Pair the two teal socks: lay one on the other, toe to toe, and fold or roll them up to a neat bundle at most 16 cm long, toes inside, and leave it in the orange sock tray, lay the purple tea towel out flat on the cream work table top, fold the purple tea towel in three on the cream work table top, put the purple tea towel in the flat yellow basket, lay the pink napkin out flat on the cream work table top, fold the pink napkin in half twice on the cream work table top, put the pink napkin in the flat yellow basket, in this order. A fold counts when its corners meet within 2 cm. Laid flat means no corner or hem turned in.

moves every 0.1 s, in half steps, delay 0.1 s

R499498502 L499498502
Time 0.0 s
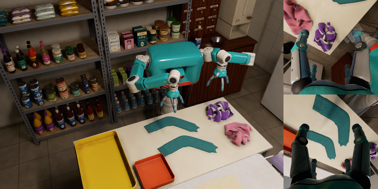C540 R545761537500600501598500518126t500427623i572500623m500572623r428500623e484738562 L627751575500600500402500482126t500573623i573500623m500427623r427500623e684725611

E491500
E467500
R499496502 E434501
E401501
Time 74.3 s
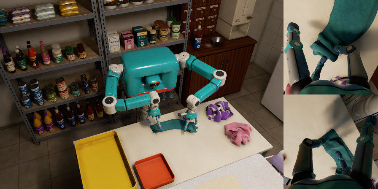C540 R516807544500600500589500546040t500473623i593500611m500527623r406500611e445757532 L581815543500600499414500551031t500521623i591500613m500476623r409500613e634752592

L531466488t500515500m500489500
L533470487500496500500t500522500m500481500
L528478489t500525500m500475500r499500499
L521486493t500519500m500479500
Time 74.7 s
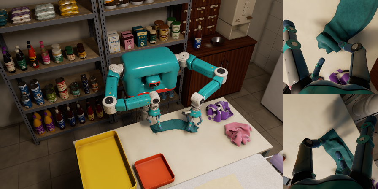C540 R516807544500600500589500546040t500473623i593500611m500527623r406500611e445757532 L588808540500600500413500549070t500543623i596500609m500459623r404500609e636748594

Lm500487500
hold
hold
hold
R488490497 L496502501500502500500t500489500m500509500
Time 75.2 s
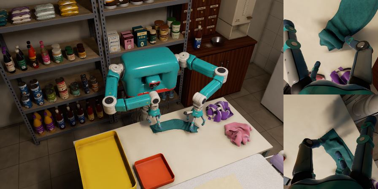C540 R516807544500600500589500546040t500473623i593500611m500527623r406500611e445757532 L589808539500600500413500549093t500553623i596500609m500447623r404500608e636747594

R473482492 L490506499500504500500t500486500m500512500
R456474485 L485510500501508498500m500512500
R447472481 L485512500501510498500m500512500
R443472481 L489516501500506500500t500493500m500512500
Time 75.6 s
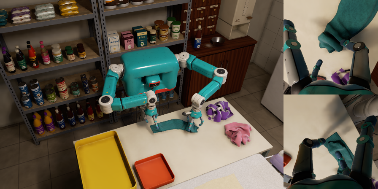C540 R509803541500600500589500546040t500473623i593500611m500527623r406500611e439755532 L587810539500600500415500553069t500540623i596500609m500458623r404500608e635748593

R439474480500502500500 L494522500499504502500t500488500m500512500
R437476480500504500500 L498526501t500488500m500511500
R438476478500506500500 L498528499t500497499m500506499r501500500
R440480478500508500500 L498530499t500490497i497500503m500516495r503500502
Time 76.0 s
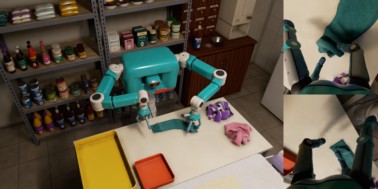C540 R496798536500600500590500544040t500473623i593500611m500527623r406500611e425752534 L586815539500600500416500555043t500529623i596500609m500471623r404500608e634751592

R443484479499506502500 L498530499t500496499i501500500m500505499r499500500e495510496
R456488485499504502500 L498524501t500489497i497500503m500513495r501500501
R469492491500504500500 L498514501t500501501i501500499m500499501r499500499
R485494496 L499506504t500504502m500494503r499500499
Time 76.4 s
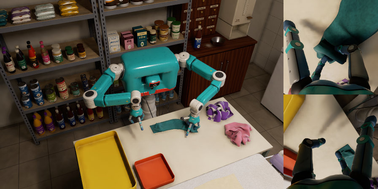C540 R485796532500600500592500540040t500473623i593500611m500527623r406500611e414749538 L586822538500600500416500555024t500521621i594500610m500483620r405500609e633754592

L499500502
R499496502 Lt500504502m500494502
Lt500503501i502500498
Lt500498501m500504500
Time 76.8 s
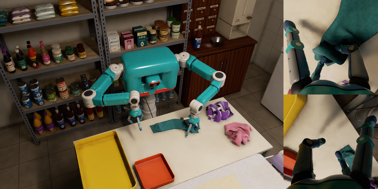C540 R484796532500600500592500539040t500473623i593500611m500527623r406500611e412749539 L586822538500600500416500555035t500525623i595500610m500476623r404500608e633755592

Lt500496500
Lt500496500
Lt500495500m500505500
Lt500496500
Lt500496500m500504500
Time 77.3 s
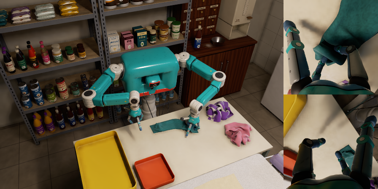C540 R484796532500600500592500539040t500473623i593500611m500527623r406500611e412749539 L586823538500600500416500555024t500519623i594500610m500481623r404500608e633755592

Lt500495500m500505500
Lm500505500
Lt500496500m500505500
Lt500495500m500505500
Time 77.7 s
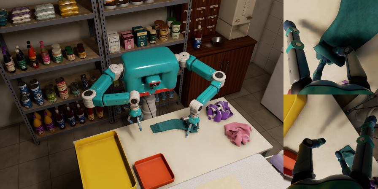C540 R484796532500600500592500539040t500473623i593500611m500527623r406500611e412749539 L586822538500600500416500555014t500514623i594500610m500486623r404500608e633755592

Lm500505500
Lt500495500m500505500
Lt500495500m500506500
Lt500494499m500506499
